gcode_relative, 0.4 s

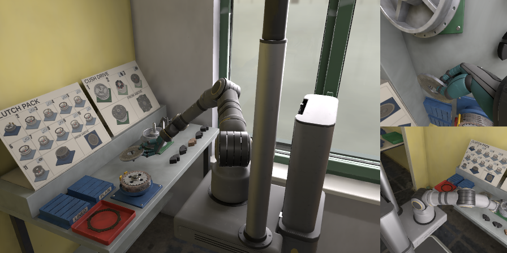R 547 -193 77, 76 65 -4, -3 -3 -100, 0, tips 13 35 103, 20 47 104, 5 47 103. Base. Camera -181 780 744, 40 -81 -42, -90 -43 -2

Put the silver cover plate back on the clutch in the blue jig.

G91 G1 X-2.5 Y4.9 Z5.9 A0.5 B-0.5 C1.5 S0.4
